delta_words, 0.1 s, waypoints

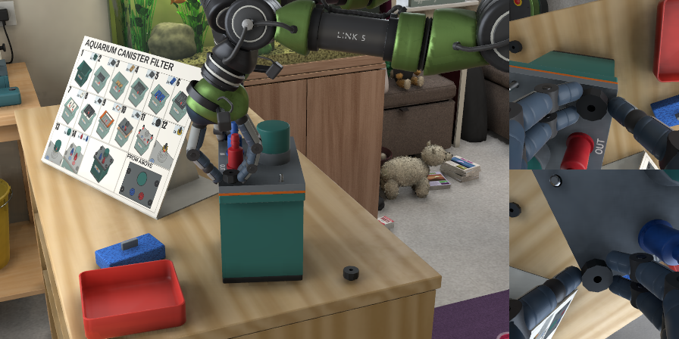R -50 466 1227, -7 99 -11, -22 -12 -97, 20, tips 0 -19 145, 12 18 147, -12 19 146. L -46 464 1050, 12 99 6, -99 12 -7, 22, tips 0 20 145, 12 -18 146, -12 -20 147. Base. Camera 672, -1 40 92, 100 2 0

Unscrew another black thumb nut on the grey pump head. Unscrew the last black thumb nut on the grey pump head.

R right 3 down 6 ccw 25 close 20t500535478i500472486m500473486 L up 1 near 1 ccw 26 close 22t500478489i500516494m500518493 B500500500
